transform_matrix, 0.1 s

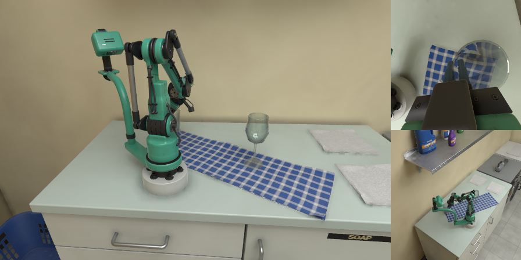R 154 212 106, -30 40 -87, 81 59 0, 8. Camera -315 -536 484, 57 69 -44, 77 -64 -2
matrix: -0.510 0.807 -0.297 0.154 0.699 0.590 0.403 0.212 0.501 -0.002 -0.865 0.106; gripper: 0.008

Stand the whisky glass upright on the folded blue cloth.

matrix: -0.506 0.811 -0.294 0.164 0.702 0.585 0.405 0.171 0.500 -0.002 -0.866 0.103; gripper: 0.000
